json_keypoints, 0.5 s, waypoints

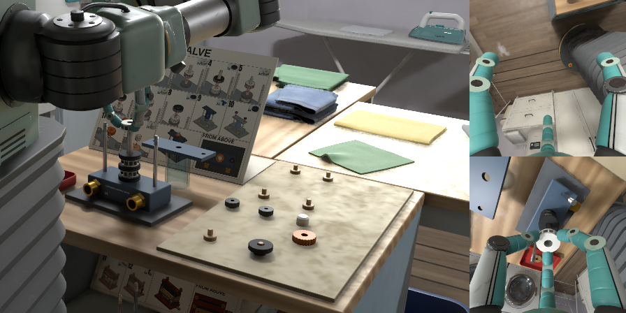R 518 -139 1033, 0 0 -100, -92 38 0, 29, tips 0 -22 146, 20 12 147, -20 12 146. L 360 276 1176, 0 0 -100, 0 -100 0, 142, tips 0 82 147, 71 -41 147, -71 -41 147. Base. Camera -762 -519 1429, 94 12 -33, 15 -99 7
{"right": {"points": [517.9, -138.7, 1152.6, 540.9, -148.3, 1032.6, 495.2, -129.4, 1032.6], "thumb": [0.0, -21.7, 146.1], "index": [20.1, 11.9, 146.5], "middle": [-20.0, 11.7, 146.5]}, "left": {"points": [360.2, 275.9, 1295.7, 359.9, 194.7, 1175.8, 359.9, 356.8, 1175.6], "thumb": [0.0, 82.0, 146.6], "index": [71.1, -41.0, 146.5], "middle": [-71.1, -41.0, 146.5]}, "base": [0.0, 0.0, 0.000]}

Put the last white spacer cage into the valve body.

{"right": {"points": [516.1, -141.1, 1149.0, 532.3, -147.9, 1029.1, 500.2, -134.6, 1029.0], "thumb": [0.0, -11.2, 141.8], "index": [6.1, 4.1, 139.8], "middle": [-6.1, 4.1, 140.0]}, "left": {"points": [360.1, 276.0, 1295.7, 359.9, 194.8, 1175.8, 359.9, 356.9, 1175.6]}, "base": [0.1, 0.2, 0.000]}
